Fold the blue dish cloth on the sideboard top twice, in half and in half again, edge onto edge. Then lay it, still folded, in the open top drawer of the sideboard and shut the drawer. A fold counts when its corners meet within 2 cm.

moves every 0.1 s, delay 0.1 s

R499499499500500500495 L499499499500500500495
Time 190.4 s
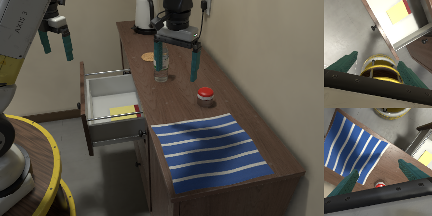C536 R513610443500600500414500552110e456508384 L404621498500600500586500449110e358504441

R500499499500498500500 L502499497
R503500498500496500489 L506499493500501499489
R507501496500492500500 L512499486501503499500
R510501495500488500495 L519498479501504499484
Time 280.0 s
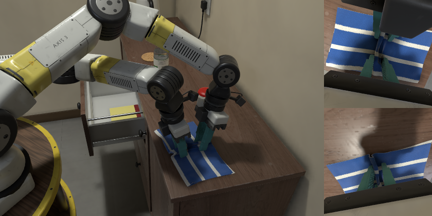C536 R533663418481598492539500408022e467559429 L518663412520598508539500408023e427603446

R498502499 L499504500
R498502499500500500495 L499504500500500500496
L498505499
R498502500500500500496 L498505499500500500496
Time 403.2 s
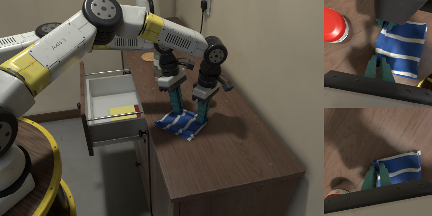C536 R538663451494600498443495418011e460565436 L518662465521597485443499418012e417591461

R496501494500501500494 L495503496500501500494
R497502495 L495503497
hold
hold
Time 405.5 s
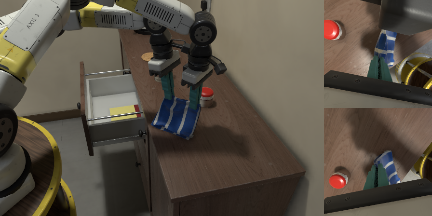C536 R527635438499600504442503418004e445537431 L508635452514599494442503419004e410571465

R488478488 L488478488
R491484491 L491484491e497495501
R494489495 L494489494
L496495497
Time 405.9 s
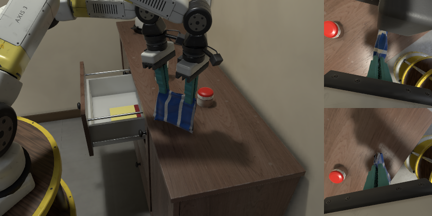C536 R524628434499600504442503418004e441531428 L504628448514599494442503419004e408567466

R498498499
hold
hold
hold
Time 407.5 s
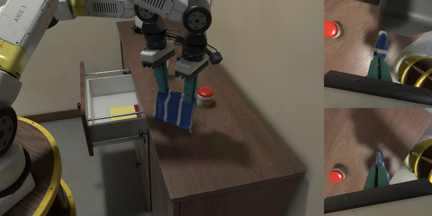C536 R524628434499600504442502418004e441531428 L504628448514599494442503419004e408567466

Le506529502
Le506526501
R495498501500501499500 L495498502501501500500e503524502
R489496505501502499500 L490498507501502500500e496512506
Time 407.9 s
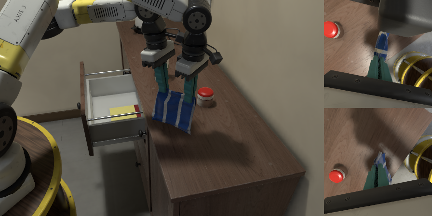C536 R523628434499600504442503419004e440531428 L504628448514599494441503419004e409577468

R479494510501505499500 L482494513501505499500
R468491516501508499500 L473491521501508499500
R460489522501509498500 L465489527501509499500e469499524
R455488524501510498500 L461488530501511499500e465501525
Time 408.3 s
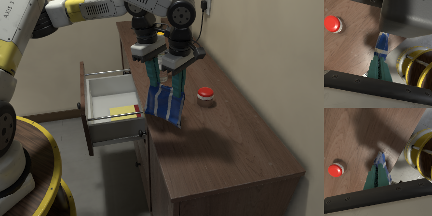C536 R511625441502600506434505425004e426527430 L493625457515599494433506426004e398577476

R453489525501512499500 L460488532501512499500e463500523
R453490525501513500500 L461489532501512499500e463500520
R454492525501513500500 L462492532501513500500e465502517
R454495526501514500500 L463495534500514501500e468504514
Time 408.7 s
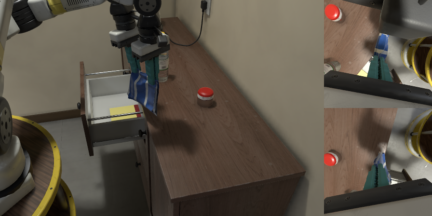C536 R490621452504600507421507439004e405526430 L476620471515599493420508440004e382577486

R455499527500515500500 L465499535500515501500e471505512
R456503528499515501500 L467502535500515501500e476511510
R458507530500514501500 L469506536500514501500e479514508
R461510532500512501500 L470510537499512502500e481512507
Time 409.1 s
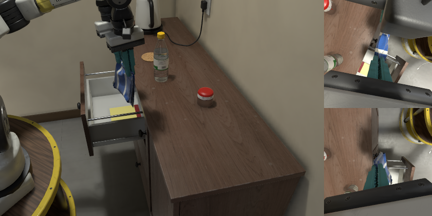C536 R471622465505600505409507459004e387532432 L461621488512599489409507459004e369581491

R465514535500510502500 L472514538500510502500e482510505
R468519537500507502500 L474518539500507501500e484510505
R470521537500506502500 L475520540500506501500e486510504
R471521537500506501500 L475520540501506502500e489509503
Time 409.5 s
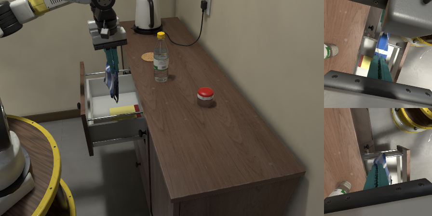C536 R456630482504600503405505470004e379542437 L449629506509599486404505471004e361585493

R472523534500505501500 L475523536501505502500e490510502
R474528528501504502500 L476527530501504501500e490513502
R477533521 L478533522501502501500e489517502
R480539513500501501500 L480538514501501501500e488521501
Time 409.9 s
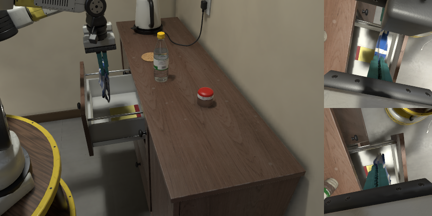C536 R444642496502600503403503476004e375552440 L439642519506599486403503477004e355591494

R481542507500501501500 L482541509e487523501
R483543505 L483542506500500501500e488523500
R486541502500500501500 L484540503e491522499
R489538500 L487538501500500501500e492521498
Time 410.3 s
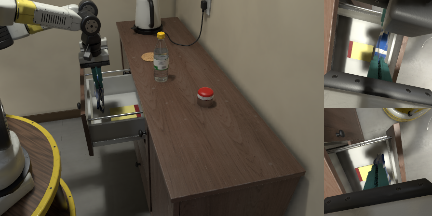C536 R436661499501600503403502477004e372563443 L431660523505599485403501477004e349601494

R491535498 L490535500e495519498
R493533496500500501500 L492532498501500501500e496518497
R495531496 L492530497e498517497
R497530497 L494529498500500501500e499516497
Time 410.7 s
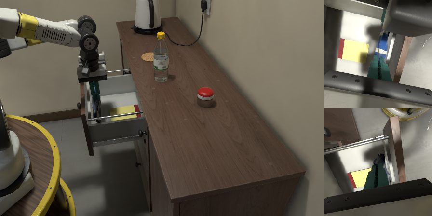C536 R432677499500600502403500477004e371571445 L427676523503599486403500477004e346609493

R500527497 L498526499e504514497
R505521498 L504521500
R510517500 L510516501
R515513501 L514513503
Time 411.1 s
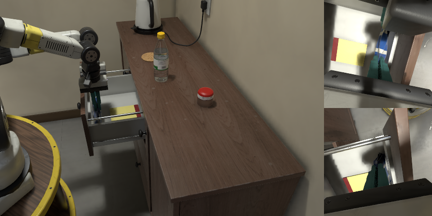C536 R433687499500600502403500477004e373577447 L428686523503599485403499477004e349614492

R519511502 L517511504501500499500
R520510503 L518509504
R521510502501500499500 L519509504
R521511502 L519510503501500499500
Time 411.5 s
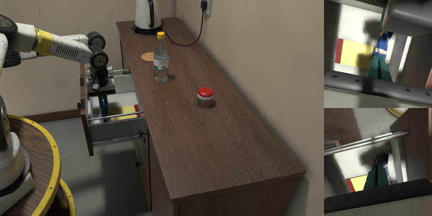C536 R441692501500600503403501477004e380582450 L436691525504599485403500477004e358615490

R520513502500500499500 L518512503e524508493
R520515503500500498500 L518514504502500498500
R520517502 L518516504
R519517502501500497500 L516516504501501498500
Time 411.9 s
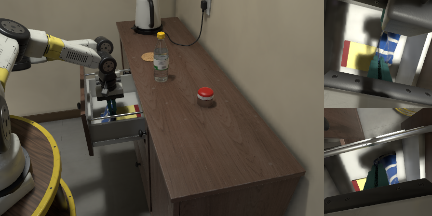C536 R449699503502600503403503477004e388588452 L444698527506599486403502477004e368618488

R518518502501500497500 L515517503501501497500
R515517501501500498500e511521502 L513516503502500497500
R514516501501500498500e510520501 L512514502
R512514501 L511513502501500498500
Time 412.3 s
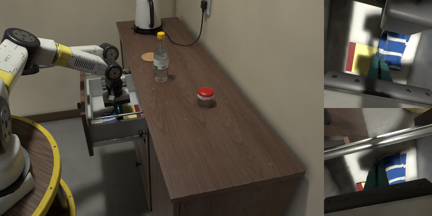C536 R456707504505600505403506477004e392596453 L450705528509599487403506477004e376620484

R511511500500500498500 L508510501
R508507499e509505501 L505506500
R505503498e508501501 L503502500
R503500498500500499500e505501501
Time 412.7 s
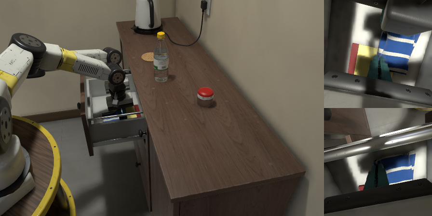C536 R459711505507600505403508477004e395598453 L453709529511599487403507477004e381621482

L499499499
hold
hold
R502499498500500500515 L499498499500500499516
hold
